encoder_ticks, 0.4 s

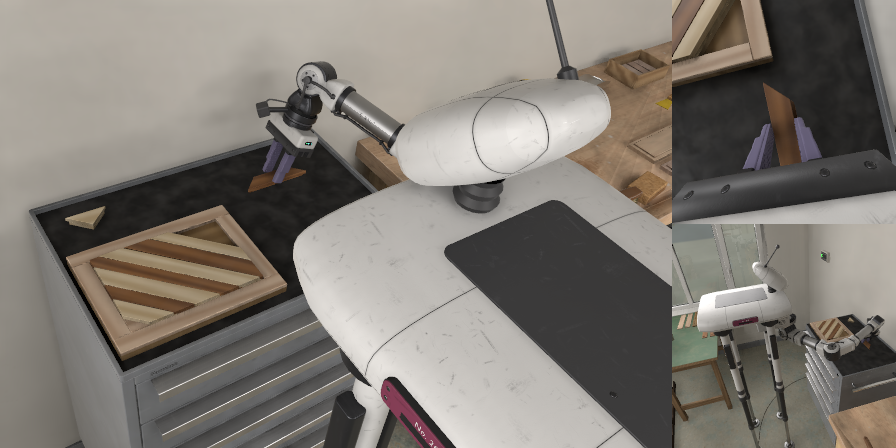R joints 64 89 -78 85 -72 93 -67, 770 -131 66, 0 38 -93, 100 1 0, 30. Torso joints 680. Base. Camera -195 521 978, 56 -49 -67, -57 -81 12
2777,3059,1161,3020,1234,3110,1291,30,680,0,0,2048

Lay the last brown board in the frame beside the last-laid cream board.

2783,3074,1163,3119,1248,3066,1503,1,680,0,0,2048
